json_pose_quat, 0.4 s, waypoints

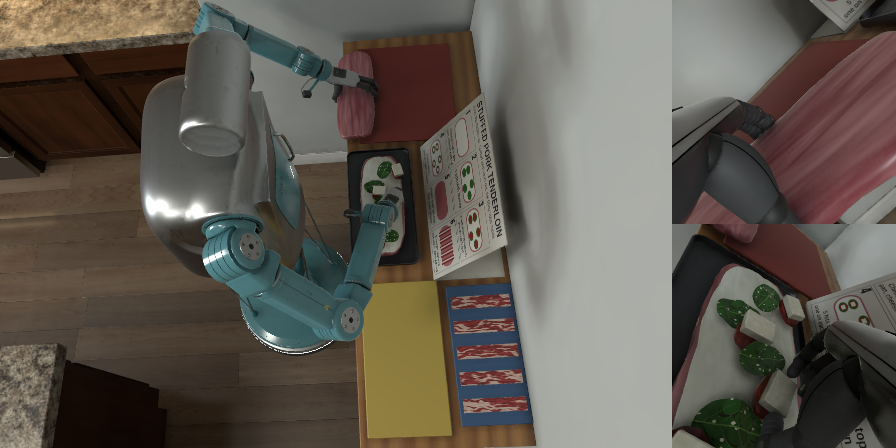R 377 2 893, 0 0 -100, 55 83 0, 26, tips 16 18 107, 16 76 108, 6 43 71. L 332 430 862, 27 -6 -96, -95 16 -28, 96, tips 16 21 118, 22 -111 121, 2 -107 122. Base. Camera 288 -636 2367, -4 39 -92, 99 -11 -9
{"right": {"position": [0.377, 0.002, 0.893], "rotation": [0.001, 0.289, 0.957, -0.001], "gripper": 0.026, "thumb": [0.016, 0.018, 0.107], "index": [0.016, 0.076, 0.108], "middle": [0.006, 0.043, 0.071]}, "left": {"position": [0.332, 0.430, 0.862], "rotation": [0.086, -0.639, 0.757, -0.111], "gripper": 0.096, "thumb": [0.016, 0.021, 0.118], "index": [0.022, -0.111, 0.121], "middle": [0.002, -0.107, 0.122]}, "base": [0.000, 0.000, 0.000]}

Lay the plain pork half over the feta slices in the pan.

{"right": {"position": [0.376, 0.001, 0.899], "index": [0.016, 0.076, 0.107], "middle": [0.006, 0.043, 0.074]}, "left": {"position": [0.332, 0.430, 0.864], "rotation": [0.086, -0.639, 0.757, -0.110], "thumb": [0.014, 0.016, 0.119], "index": [0.022, -0.108, 0.122], "middle": [0.003, -0.094, 0.122]}}
